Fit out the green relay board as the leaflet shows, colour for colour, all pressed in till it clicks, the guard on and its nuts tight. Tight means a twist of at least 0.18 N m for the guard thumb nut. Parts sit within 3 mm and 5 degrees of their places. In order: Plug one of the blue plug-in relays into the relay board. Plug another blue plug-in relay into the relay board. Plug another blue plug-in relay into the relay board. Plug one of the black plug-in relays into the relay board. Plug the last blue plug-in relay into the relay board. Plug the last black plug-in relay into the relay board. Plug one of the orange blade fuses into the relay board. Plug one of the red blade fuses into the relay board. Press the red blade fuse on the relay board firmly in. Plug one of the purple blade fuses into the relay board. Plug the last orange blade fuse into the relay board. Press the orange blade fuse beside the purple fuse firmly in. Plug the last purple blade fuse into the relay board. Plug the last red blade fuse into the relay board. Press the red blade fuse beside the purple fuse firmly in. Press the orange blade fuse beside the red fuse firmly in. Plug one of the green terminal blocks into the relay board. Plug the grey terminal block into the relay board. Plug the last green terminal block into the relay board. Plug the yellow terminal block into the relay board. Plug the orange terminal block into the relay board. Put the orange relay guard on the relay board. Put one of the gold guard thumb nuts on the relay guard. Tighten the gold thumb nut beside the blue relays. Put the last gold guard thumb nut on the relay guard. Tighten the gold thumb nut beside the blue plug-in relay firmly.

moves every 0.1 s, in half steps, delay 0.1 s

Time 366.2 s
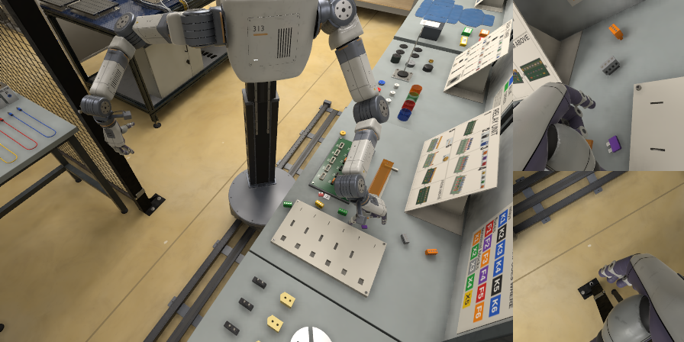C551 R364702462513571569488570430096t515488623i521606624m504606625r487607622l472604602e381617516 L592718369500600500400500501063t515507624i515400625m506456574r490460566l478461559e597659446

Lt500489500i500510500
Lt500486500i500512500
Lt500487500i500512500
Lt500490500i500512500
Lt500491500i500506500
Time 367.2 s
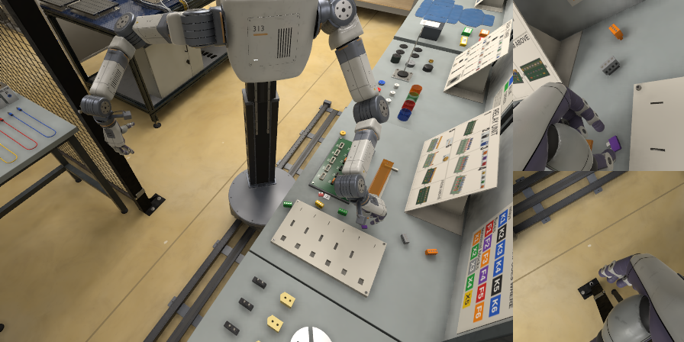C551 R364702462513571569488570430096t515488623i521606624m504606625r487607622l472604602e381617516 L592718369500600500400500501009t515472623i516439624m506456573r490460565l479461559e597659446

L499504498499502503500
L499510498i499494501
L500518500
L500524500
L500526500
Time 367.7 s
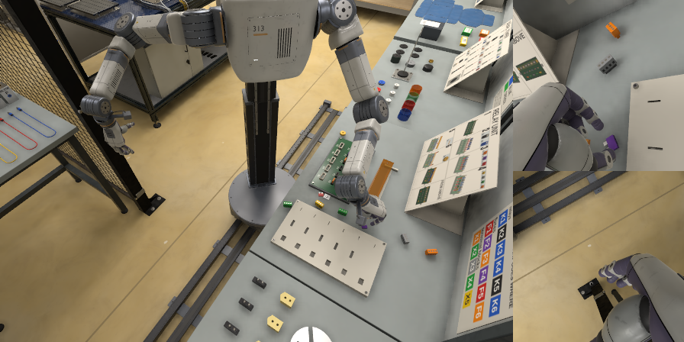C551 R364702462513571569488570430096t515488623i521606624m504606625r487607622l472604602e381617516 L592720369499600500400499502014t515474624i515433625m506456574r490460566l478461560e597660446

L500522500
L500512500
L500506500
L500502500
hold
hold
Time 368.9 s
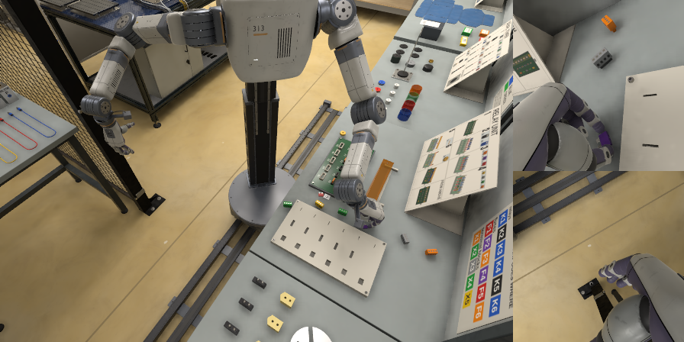C551 R364702462513571569488570430096t515488623i521606624m504606625r487607622l472604602e381617516 L592724369500600500400500502006t515468624i515437626m506456574r490460566l478461560e595661446

Lt501493498i501508498m500500497r500500497l501500497
L500502500500506500500
L504502500500514500500m500500497r500500497l500500497
L512502500500532500500m500500497r500500497
L518504499500550500500t500496499m500500497l500500498e553490530
L523504501500564500500i500502499m500500497r500500497l500499498
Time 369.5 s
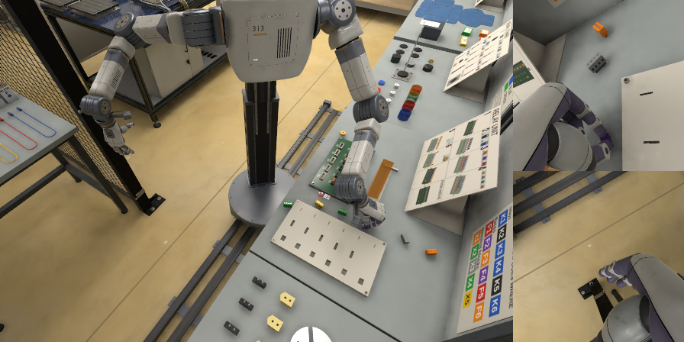C551 R364702462513571569488570430096t515488623i521606624m504606625r487607622l472604602e381617516 L593723369500600499401500516000t516463623i516444624m506456569r490460561l479461555e598661448

L526504502502570499500m500500497l500499498
L526504502502574499500m500500497r500499498l500499498
L525504500500574500500m500499498
L528504501501574502500m500499498r500499499l500499499
L528504501501574502500r500499499e562458534
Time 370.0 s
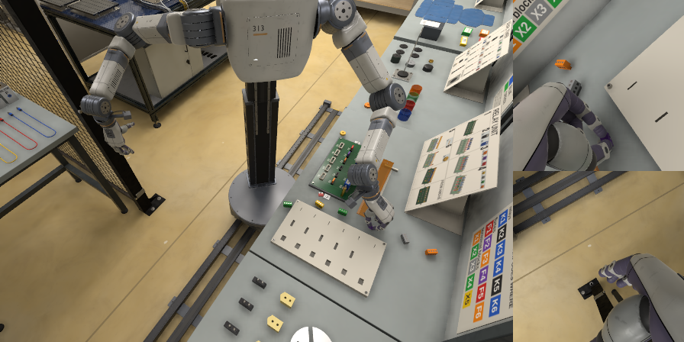C551 R364702462513571569488570430096t515488623i521606624m504606625r487607622l472604602e381617516 L598724369500600500427500568000t516463623i516444624m507456565r490459558l478459553e614656458

L528504501500576500500e559454529
L528504501498574501500e551454522
L528504501500574500500e545452514
L528506501501574502500e538448502
L525506500501568502500e529450491
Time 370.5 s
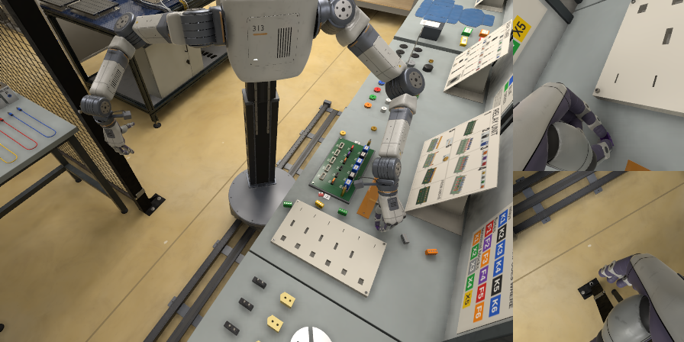C551 R364702462513571569488570430096t515488623i521606624m504606625r487607622l472604602e381617516 L604724369500600501481499598000t516463623i516444624m507455564r490458558l478459552e627645464

L525506500500564500500e523450483
L523506501500556500500
L525506500500550500500
L523506501500546500500
L522506499500548500500
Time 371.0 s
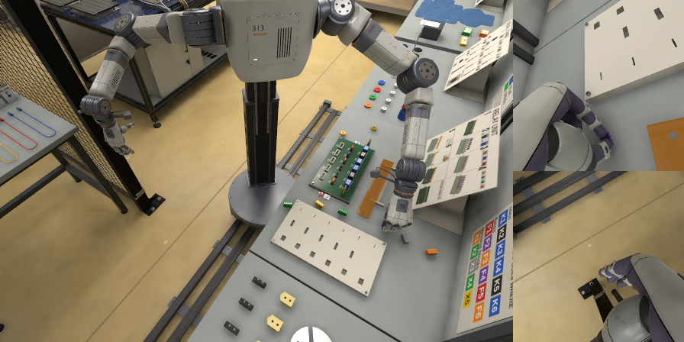C551 R364702462513571569488570430096t515488623i521606624m504606625r487607622l472604602e381617516 L609724368500600501530499596000t516462623i516444624m507455564r490458558l478459552e632634460

L521506500500556500500e478534494
L522506499500560500500
L521506500499562503500
L521506500501558502500
L512506500500544500500
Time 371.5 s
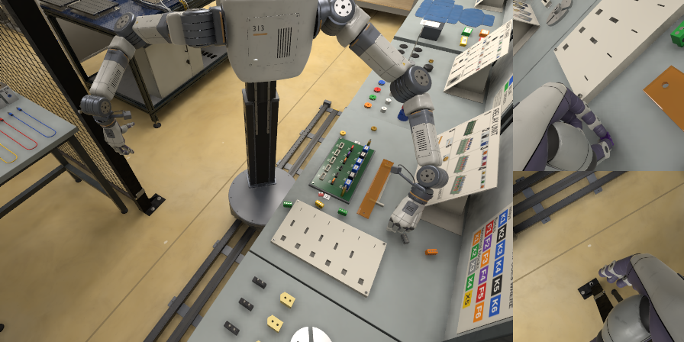C551 R364702462513571569488570430096t515488623i521606624m504606625r487607622l472604602e381617516 L615723368500600500570500572000t516462623i516443624m507455564r490458558l478459552e627639456

L507504501500526500500
L505504502500512500500
hold
hold
hold
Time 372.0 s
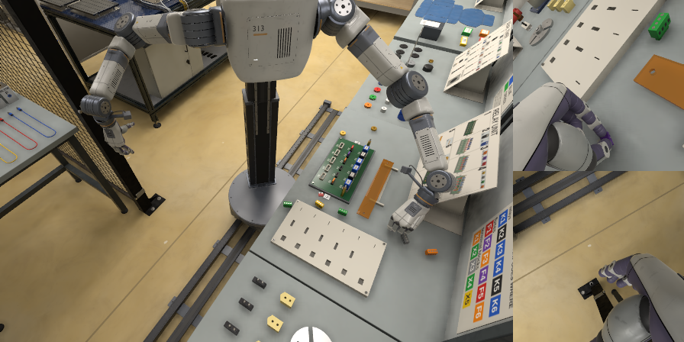C551 R364702462513571569488570430096t515488623i521606624m504606625r487607622l472604602e381617516 L616723368500600500580500560000t516462623i516443624m507455564r490458558l478459552e623641451

hold
Lt499502500i500499500m500500502r500500501l501501501
Lt499508501i499493501m500501505r500501504l501503503
Lt499512502i499489502m500501508l501503505
Lt499512502i499489502m500500504r500503504l500501506
Li499493501m500500502r500502503l500499504
Lt500502500m499500502r500500502l500499502
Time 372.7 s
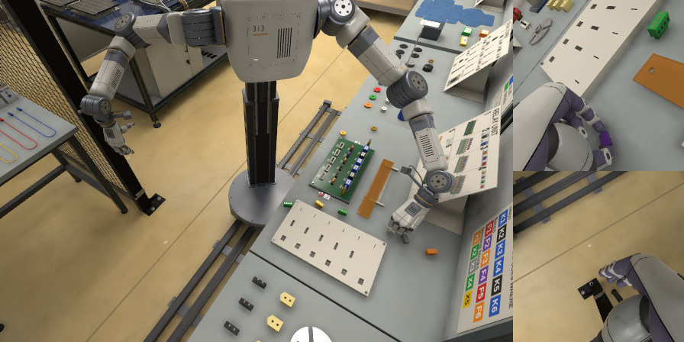C551 R364702462513571569488570430096t515488623i521606624m504606625r487607622l472604602e381617516 L616724368500600500580500560011t515472624i516435625m507456571r490460562l479462557e623641451

Lr500500502l500500501
Lm500500502r500499501
Lm500500502r500499501
Lr499499501
L500490500i500498500
L500478500r500500501
L500470500i500501500
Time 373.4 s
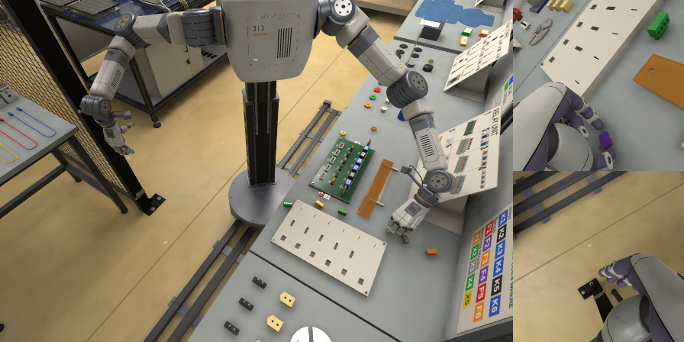C551 R364702462513571569488570430096t515488623i521606624m504606625r487607622l472604602e381617516 L616723368500600500580500559016t515474624i515431626m506456574r490460566l479461560e623641451

L500470500
L500480500
hold
hold
hold
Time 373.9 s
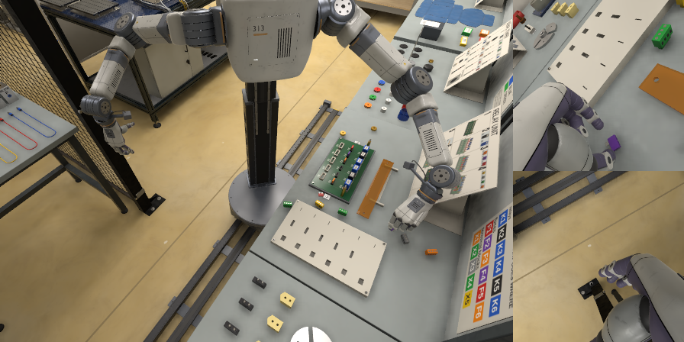C551 R364702462513571569488570430096t515488623i521606624m504606625r487607622l472604602e381617516 L616718368500600500580500559015t515474624i515431626m506456575r490460566l479461560e626638453

L500500500500498500500
L500500500501492502500
L500500500504478503500
L502500499505462504500
L503500501506448506500
L503500501504436507500e530482534
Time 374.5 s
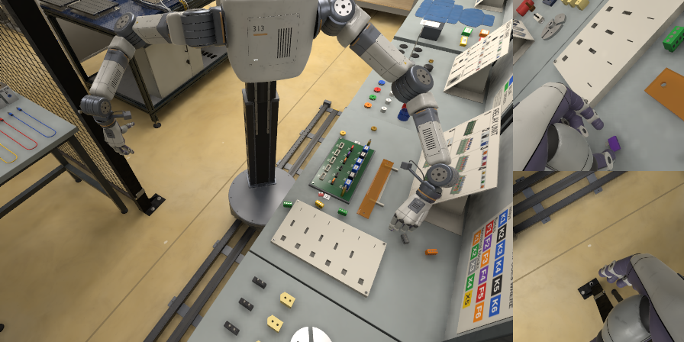C551 R364702461513571569488570430096t515488623i521606624m504606625r487607622l472604602e381617516 L616718368498600502572500570015t515474624i515431626m506456575r490460566l479461560e628638455

L502498499505430509500
L503498501503430510500
L503500501503432510500e518488524
L501502502501434511500e511504528
L498502501501436511500e500524532
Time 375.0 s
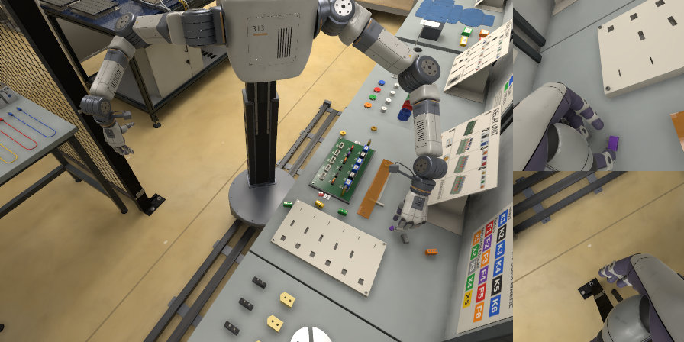C551 R364702462513571569488570430096t515488623i521606624m504606625r487607622l472604602e381617516 L616718368490599503523500597015t515474624i515431626m506456575r490460566l479461560e634633462

L500500500500434509500
L503500501499430510500e490538531
L503500501496428509500
L501500502496426509500
L500500500493426508500
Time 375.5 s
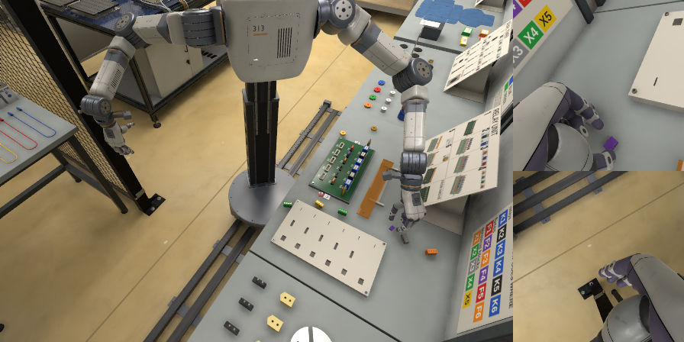C551 R364702461513571569488570430096t515488623i521606624m504606625r487607622l472604602e381617516 L616718368482598494468499595015t515474624i515431626m506456575r490460566l479461560e633641470

L501500502493428508500
L499502503492428507500
L499502503492426507500e461542492
L497502504491426505500
L498502501491428505500
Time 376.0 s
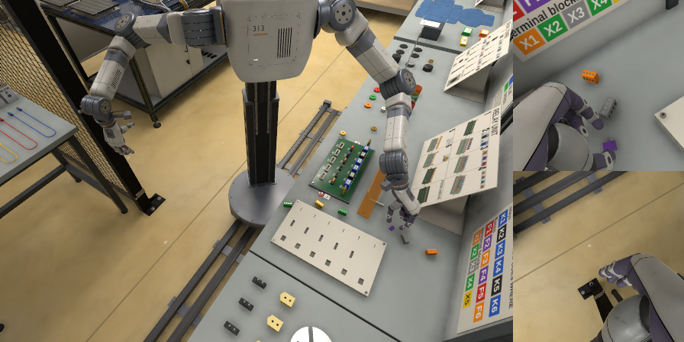C551 R364702462513571569488570430096t515488623i521606624m504606625r487607622l472604602e381617516 L616718368484596477419500558015t515474624i515431626m506456575r490460566l479461560e625652472

L497502502492430502500
L497502502492428502500
L494502501491428500500e440532458
L493502499491428500500
L493502499490428499500
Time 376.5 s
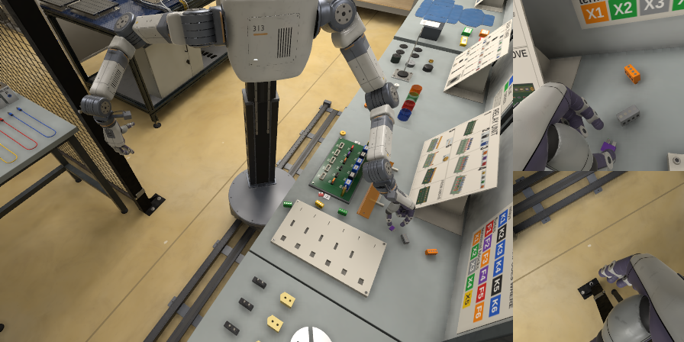C551 R364702462513571569488570430096t515488623i521606624m504606625r487607622l472604602e381617516 L616718368499593464400500501015t515474624i515431626m506456575r490460566l479461560e612662466

L493502499491428496500
L493502499493432495500
L495508498494442497500e443496443
L497518499495458496500
L499522498498474497500
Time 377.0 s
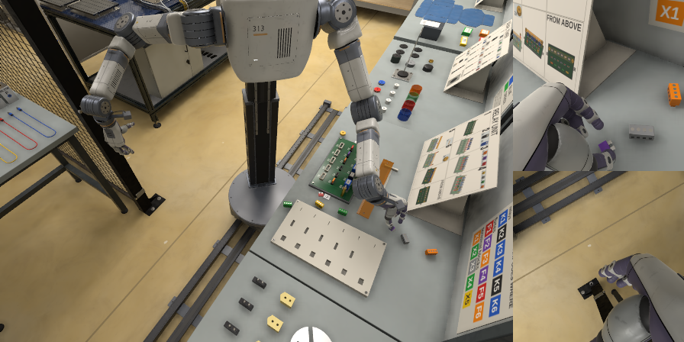C551 R364702462513571569488570430096t515488623i521606624m504606625r487607622l472604602e381617516 L616718368523590463416499446015t515474624i515431626m506456575r490460566l479461560e596665453

L499522498499488498500
L500516500
hold
L500502500500500500500
L500500500
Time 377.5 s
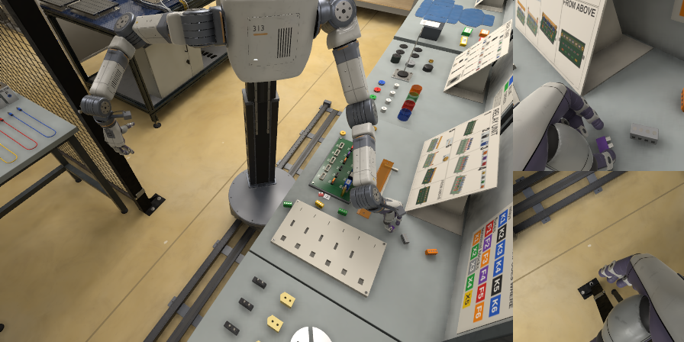C551 R364702461513571569488570430096t515488623i521606624m504606625r487607622l472604602e381617516 L616722368529589465423500437015t515474624i515431626m506456575r490460566l479461560e591664449

hold
hold
Lt500505501i499494501
Lt500517502i499481501
Lt500529501i500471500
Lt501530498i501474498
